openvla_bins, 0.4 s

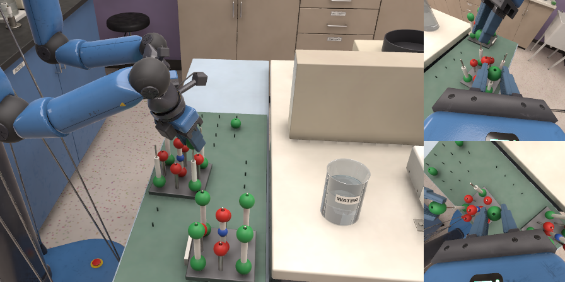R -44 0 962, 32 52 79, 76 36 -54, 30. L -116 -60 1052, 19 87 -45, -98 13 -16, 30. Base. Camera 714, -2 -82 -57

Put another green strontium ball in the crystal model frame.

128 142 138 128 128 128 56 129 142 137 128 128 128 60 128 128 128
